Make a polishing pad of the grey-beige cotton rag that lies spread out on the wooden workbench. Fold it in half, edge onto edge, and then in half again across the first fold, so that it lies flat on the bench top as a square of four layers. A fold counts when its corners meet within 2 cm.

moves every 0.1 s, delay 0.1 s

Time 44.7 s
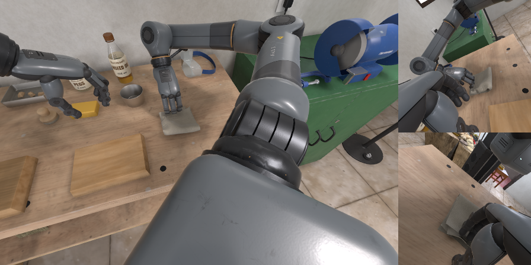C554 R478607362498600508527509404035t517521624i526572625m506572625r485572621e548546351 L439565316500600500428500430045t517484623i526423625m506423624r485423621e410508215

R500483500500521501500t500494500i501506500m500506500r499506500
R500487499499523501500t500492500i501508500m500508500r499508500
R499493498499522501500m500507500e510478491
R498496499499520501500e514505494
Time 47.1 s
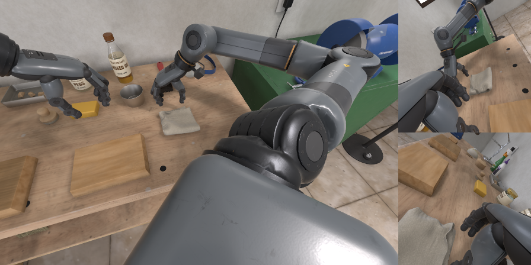C554 R476600359501600500400501496056t516510624i527583625m506583625r484583621e580553330 L439565316500600500428500430045t517484623i526423625m506423624r485423621e410508215

hold
R500500499
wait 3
R500511500t500501500i500499500r500499500
R500520501500499499500
R499518501
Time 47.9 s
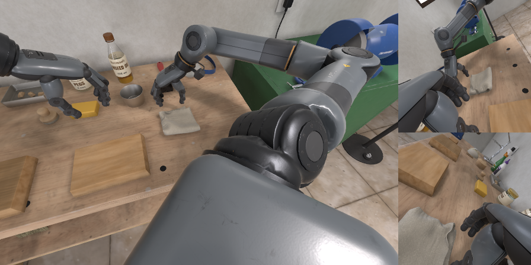C554 R476602359502600500400502496056t516510624i527583625m506583625r484583621e580554330 L439565316500600500428500430045t517484623i526423625m506423624r485423621e410508216

R499511500
R500508500
R501507500
R500505500
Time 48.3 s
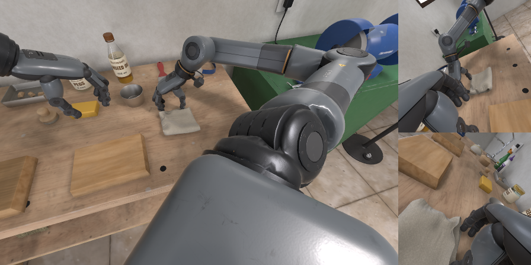C554 R476608360502600500400502495055t517511624i527582625m506583625r484583621e579554331 L439565316500600500428500430045t517484623i526423625m506423624r485423621e410508215

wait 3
R500502500i500501500
R500503500
hold
Rt501501499
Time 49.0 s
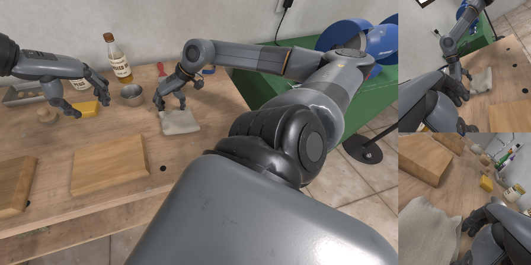C554 R476609360502600500400502495055t517511623i527582625m506583625r484583621e579554331 L439565316500600500428500430045t517484623i526423625m506423624r485423621e410508216

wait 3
R501502500t500498500i500503500m500501500r500502500
R502502500i500504500m500502500
R502502500t500496501i501506500m500503500r500503500
R502501500m500502500
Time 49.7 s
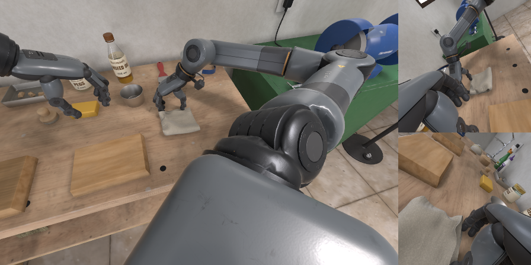C554 R476609360502600500400502495057t517510623i527583625m506584625r484584621e579555330 L439565316500600500428500430045t517484623i526423625m506423624r485423621e410508216

R502501500t500495501i501507500m500503500r500503500
R502502500t500495500
hold
hold
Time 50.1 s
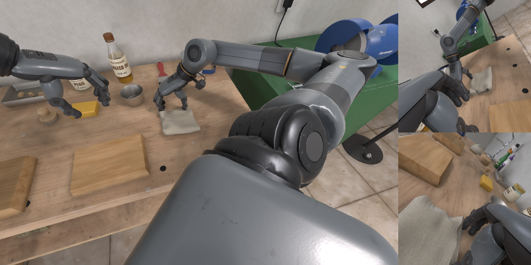C554 R477609360502600500400502495064t517506624i527587625m506587625r484587621e580555330 L439565316500600500428500430045t517484623i526423625m506423624r485423621e410508216

hold
R500495500t500503500i500499500m500499500r500495500
R500489500t500508500i500496500m500498500
R499485500500496501500t500512500i499493500m500496500
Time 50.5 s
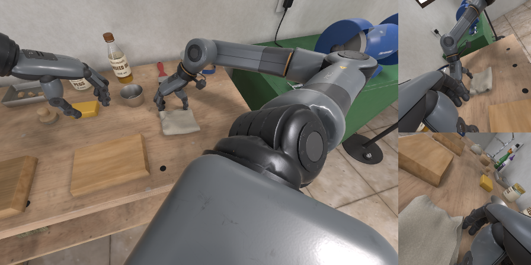C554 R477608360502600500400502495066t517505624i527588625m506587625r484585621e580555329 L439565316500600500428500430045t517484623i526423625m506423624r485423621e410508215

R500486499500492502500t500499500i500499500m500501500r500504500
R502488498499488502500i500502500m500502500
R504491497499484503500
R503495498499487502500
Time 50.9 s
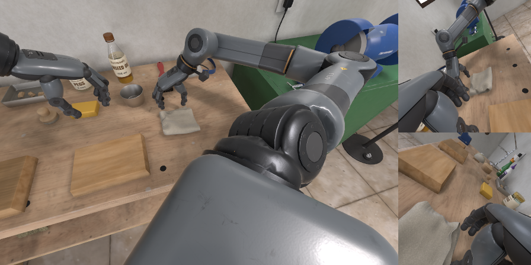C554 R478602359499600500402499481062t517508624i527586625m506587625r484587621e579557330 L439565316500600500428500430045t517484623i526423625m506423624r485423621e410508216

hold
hold
R502498498500494501500
R503497497500489503500
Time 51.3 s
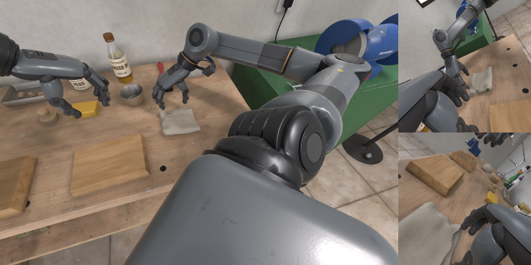C554 R478602359498600499404498473064t517506624i527587625m506587625r484587621e579557330 L439565316500600500428500430045t517484623i526423625m506423624r485423621e410508215

R503498497500491502500
R501499499
hold
hold
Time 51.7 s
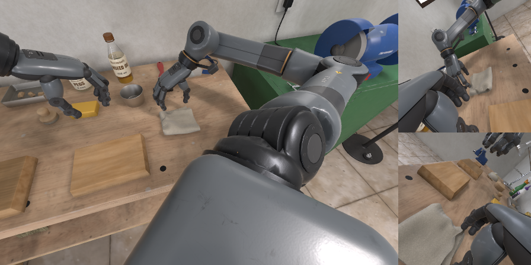C554 R479601358496600499408496462064t517506624i527587625m506587625r484587621e578558330 L439565316500600500428500430045t517484623i526423625m506423624r485423621e410508215

R500504498503497502500t500503500i500497500m500497500r500498500
R500508496505495504500t500504500i500498500m500499500r500495500
R500510496506495504500t501515499i499492500m500496500
R500510498505495503500t500501500i500499500m500499500
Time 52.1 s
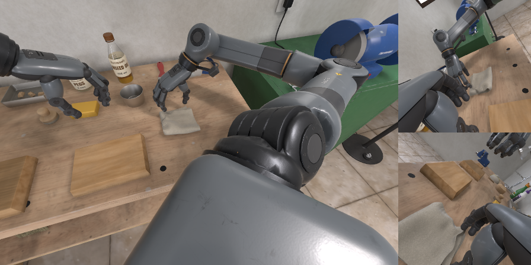C554 R479603357492600503410494458059t517509624i527585625m506586625r484584621e580561329 L439565316500600500428500430045t517484623i526423625m506423624r485423621e410508215

R500510499503497502500t500511499i499493499m500495499
R500510500t499495500i500501500m500499500
R500510500t500496500m500499500
R500509500
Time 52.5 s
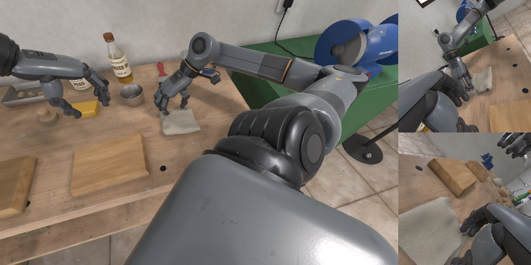C554 R479607357490599507411494454049t517515623i527580624m506582624r484583621e580563328 L439565316500600500428500430045t517484623i526423625m506423624r485423621e410508216

hold
Ri500501500
R500502500
Rt500498500
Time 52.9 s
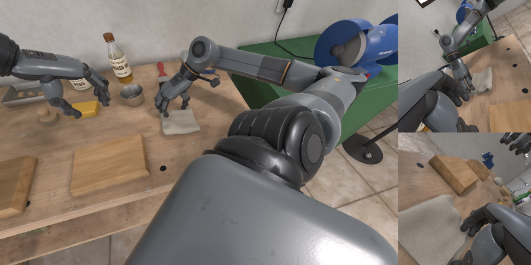C554 R479609357490599507411494454054t517512623i527582625m506583624r484583621e580563328 L439565316500600500428500430045t517484623i526423625m506423624r485423621e410508216

Rt500496500i500502500m500502500r500502500
R500502500500501500500
R499501500500502500500t500495500i500502500m500502500r500502500
R498501500499502500500t500494500i500503500m500502500r500502500
R498501500499502500500t501494500
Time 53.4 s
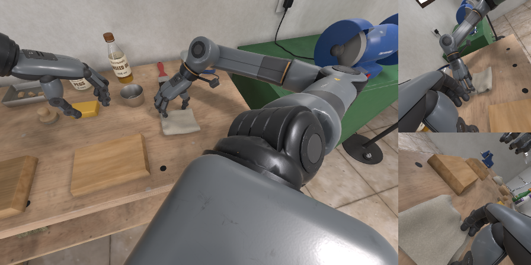C554 R478609357490599507410495456058t516509623i527584625m506584624r484585621e580562328 L439565316500600500428500430045t517484623i526423625m506423624r485423621e410508216

R498501500500503500500t501493500i500503500m500503500r500503500
Rt501494500
R500502500500501500500t501495500i500502500
Ri500502500
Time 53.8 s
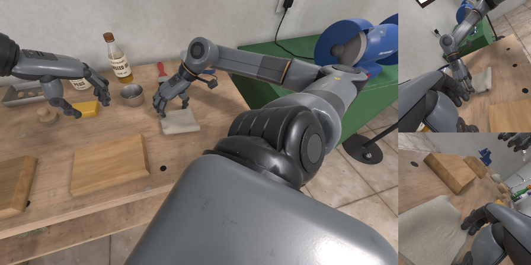C554 R477609357491599508409495459066t517504624i527586625m506587624r484588621e580562328 L439565316500600500428500430045t517484623i526423625m506423624r485423621e410508216

Ri500502500
Ri500502500
Rt501498500i500502500
R500500500i500503500m500501500r500501500
R500496500
R501490500t500498500
R501487500t499500500
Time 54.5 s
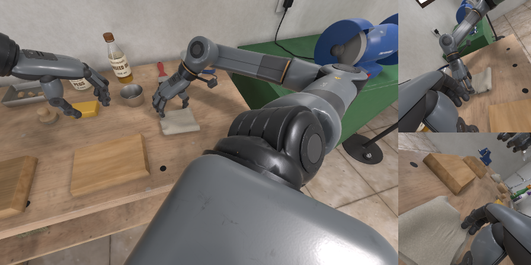C554 R478607357491599507409495459070t518502624i527590625m506588624r484588621e580561328 L439565316500600500428500430045t517484623i526423625m506423624r485423621e410508215

R501485498499501500500r500499500
R503482490498506499500i500501500r500500499
R507481480497510499500t500499500i500502500m500503500r500502500
R510485472496512499500m500504500r500504500e516509477
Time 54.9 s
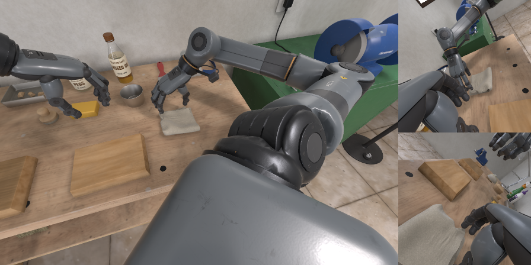C554 R479600352492600506406495466071t517502624i528591625m506589624r484588621e583560325 L439565316500600500428500430045t517484623i526423625m506423624r485423621e411508215

R512490468495513499500r500504500e514522472
R512496468495514499500e512529468
R511502470496513499500e508528468
R506502481497508499500e504518480
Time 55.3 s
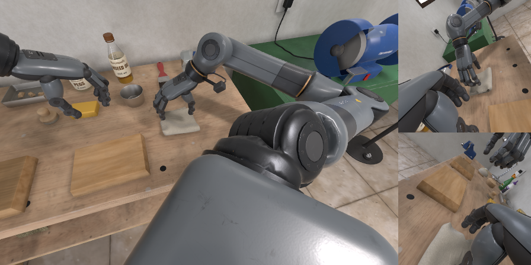C554 R485598339494600501401494486074t517502624i528592625m506592624r483592621e588571312 L439565316500600500428500430045t517484623i526423625m506423624r485423621e410508216

hold
R500500500
hold
hold
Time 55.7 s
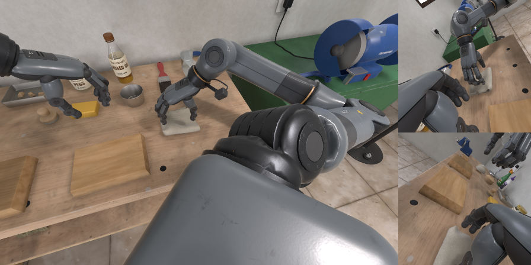C554 R485598337495600499401495488074t517502624i528592625m506592624r483592621e588572310 L439565316500600500428500430045t517484623i526423625m506423624r485423621e410508215

hold
R500510499
R500519499
R501520500
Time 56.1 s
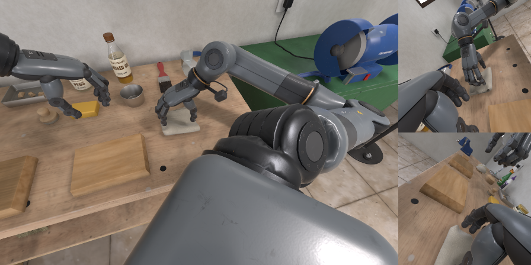C554 R485602337495600499401495488074t517502624i528592625m506592624r483592621e589573309 L439565316500600500428500430045t517484623i526423625m506423624r485423621e410508216

R501515500
R500513499
R500511499
R500507500
